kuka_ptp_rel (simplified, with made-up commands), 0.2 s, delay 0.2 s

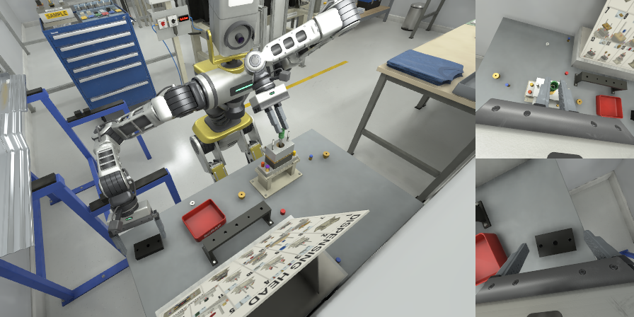R joints 127 124 -121 118 -110 76 8, 304 -526 48, 41 -8 -91, -18 -98 0, 108. L joints 133 9 -92 125 -90 88 116, 334 -18 258, 67 0 -74, 0 -100 0, 17. Torso joints 338. Base. Camera 722 -428 714, -58 36 -73, 57 82 -5

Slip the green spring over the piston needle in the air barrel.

L: GRIP(0.4)
